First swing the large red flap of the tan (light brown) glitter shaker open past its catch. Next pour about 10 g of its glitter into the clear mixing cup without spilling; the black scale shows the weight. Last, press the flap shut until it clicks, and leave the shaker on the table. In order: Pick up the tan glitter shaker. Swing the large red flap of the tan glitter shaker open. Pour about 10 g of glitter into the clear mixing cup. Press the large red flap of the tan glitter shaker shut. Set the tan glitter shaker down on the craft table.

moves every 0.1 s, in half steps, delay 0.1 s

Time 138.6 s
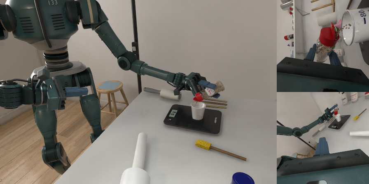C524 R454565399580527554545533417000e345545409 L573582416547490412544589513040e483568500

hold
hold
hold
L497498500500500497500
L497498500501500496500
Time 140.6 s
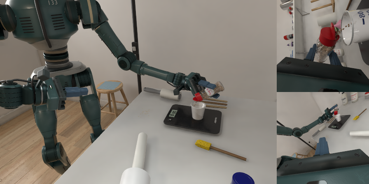C524 R454565399580527554545533417000e345545409 L572582417547491412543589513040e483568500

L510514499500500528500
L508512500500500528500
L507514501499500530500
L506512503499500530500
L506514503499500530500
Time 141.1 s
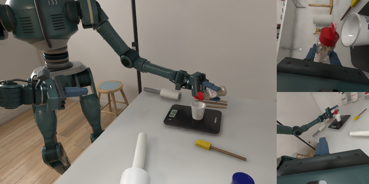C524 R454565399580527554545533417000e345545409 L575586417548504412513598512040e487566503

L506512500499500530500e525482520
L504510499500500528500
L503506500500500517500
hold
hold
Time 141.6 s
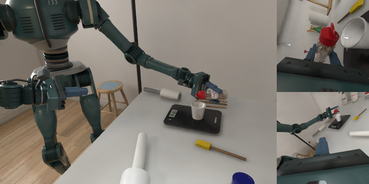C524 R454565399580527554545533417000e345545409 L576589417546513412492599511040e492563508

hold
hold
hold
L500502500500500506500
L500504500500500514500
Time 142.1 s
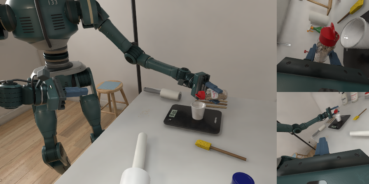C524 R454565399580527554545533417000e345545409 L576589417546513412491599510040e492563508

L501506499499500524500
L504510499499500530500
L507512501499500535500
L507510501500500537500
L504502501499500535500
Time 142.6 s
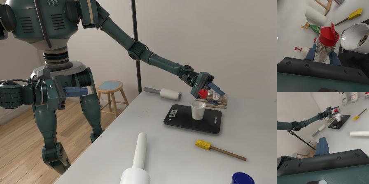C524 R454565399580527554545533417000e345545409 L577591417542522412469594509040e497558510

L503492503499500535500
L501480501499502538500
L497474500500502537500
L480474497500504534500
L460478494501506530500
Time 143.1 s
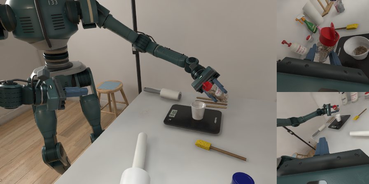C524 R454565399580527554545533417000e345545409 L577587417530535411436576508040e505549512

L432488494504512527500
L407496491507518524500e517466545
L394498487507520521500e515466538
L391496484507520521500e513468527
R500498497499498499500 L394494484507520521500
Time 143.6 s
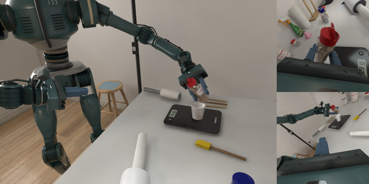C524 R454565399580527554545533417000e345545409 L555585414509544411422559522040e510540523

R501496493497496497500 L395496486507520521500
R501490484489492491500 L395496486506520520500
R500484475482488487500 L394492484506520520500
R499482467477484483500 L393496486507522521500
R500480466475482480500 L391504487507522521500
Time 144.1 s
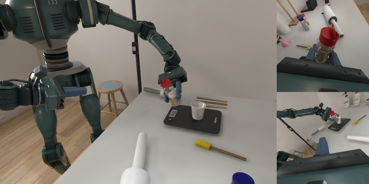C524 R454562395578526557553521418000e349542408 L526584409483549414418541540040e512535525

R500484469477484483500 L391510487507520521500
R499486476482488487500 L391512487508520520500
R499492487490492493500 L395512488507520518500e494518475
R500500497 L395514488506520520500e492522472
R510504507 L398512488507518521500
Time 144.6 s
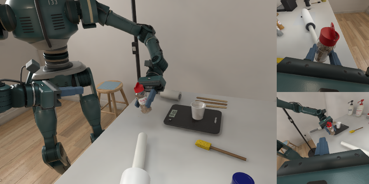C524 R454558388574526562564501423000e359535407 L496587406458549424421522558040e511539520

R521506513 L402510490508518520500
R541510524 L402510487507520518500
R555514533 L407510486506518520500
R564516538 L425508490504514516500
R562516540 L448506496504510510500
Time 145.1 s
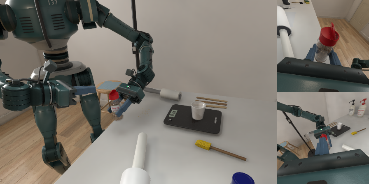C524 R464561395574526562564501423000e366535410 L469590402437543436430504571040e507547511

R549514533 L473504499
R532510521
R514506509
hold
R500500500
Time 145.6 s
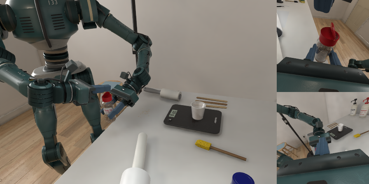C524 R473564401574526562564501423000e376534415 L464591401434542438432501573040e505549508

hold
hold
hold
hold
hold
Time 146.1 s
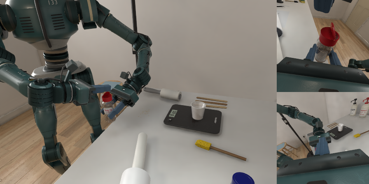C524 R473564401574526562564501423000e376534415 L465591401434542438432501573040e505549508

hold
R500508500
R500516503
R499520504
R497522506
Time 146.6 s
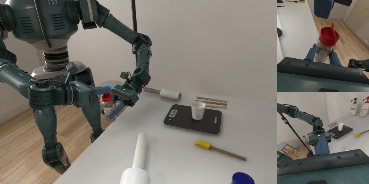C524 R473566401574526562564501423000e376534416 L465591401434542438432501573040e505549508

R490516510
R483506514
R480498514
R482498513
R484502513
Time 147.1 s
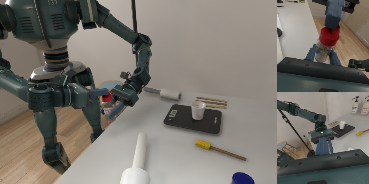C524 R470568404574526562564501423000e369540414 L465591401434542438432501573040e505549508

R487506513
R491510508
R497510503
R500508503
R500508503
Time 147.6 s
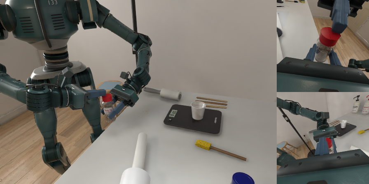C524 R467570406574526562564501423000e364543414 L465591401434542438432501573040e505549508

hold
R499504499
R499494499
R497482500
R494472497
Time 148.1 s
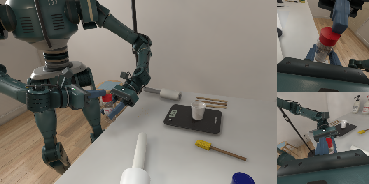C524 R467570406574526562564501423000e364544414 L465591401434542438432501573040e505549508

R489472491
R483476486
R482482484 L500500500
R487490490
hold
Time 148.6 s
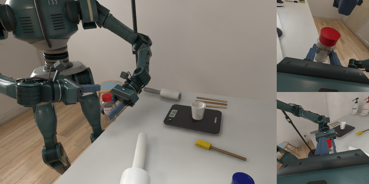C524 R463564404574526562564501423000e360542411 L465591401434542438432501573040e505549508

hold
hold
R489496491 L494504489500498500500
R477488483 L486508475500494500500
R463474472 L473516456500490500500
R452464463 L468524442500486500500
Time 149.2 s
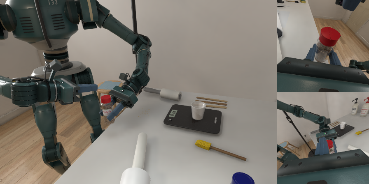C524 R461562402574526562564501423000e357542410 L463591399435542437431501572040e504550506

R445460453 L469534441500486500500
R445456450 L475542452500488500500
R448456456 L484544473
R452460463 L496544490
R462470473 L500538497500498500500
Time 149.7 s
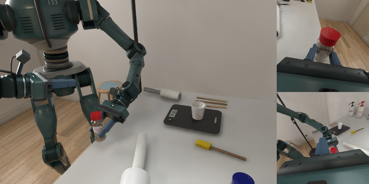C524 R448552391574526562564501423000e348537405 L456600386441542431424501565040e495557496

R476480482 L500528500
R489490491 L500518500
R497496497 L500510500
hold
hold
